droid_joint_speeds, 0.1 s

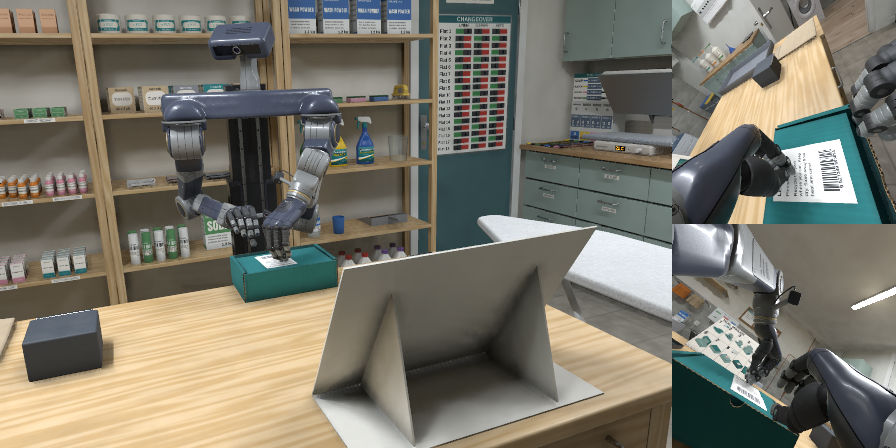R joints 4 -37 -29 121 44 17 -62, 406 -72 969, 86 7 -51, 51 5 86, 21, tips 15 29 125, 21 65 126, 4 65 125, -13 65 121, -28 67 109. L joints -33 46 22 82 10 -99 -42, 530 -29 952, 0 0 -100, -51 86 0, 0, tips 12 -49 121, 21 -47 124, 4 -51 125, -13 -51 122, -28 -53 109. Torso joints 578. Base. Camera 1783 -248 1347, -93 27 -25, 29 96 -3

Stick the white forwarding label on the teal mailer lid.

[0.25, -0.21, -0.07, 0.15, 0.05, -0.25, -0.13, 0.79, 0.000, 0.000, 0.000, 0.000, 0.000, 0.000, 0.000, 0.000, 0.000, 0.000, 0.000, 0.000, 0.000, 0.000, 0.000, -0.11, -0.22, 0.00, 0.29, 0.03, -0.05, 0.09, 1.00, -0.008, 0.011, 0.011, 0.000, 0.000, 0.000, 0.000, 0.000, 0.000, 0.000, 0.000, 0.000, 0.000, 0.000, 0.000, 0.001, 0.000, 0.000, 0.00]
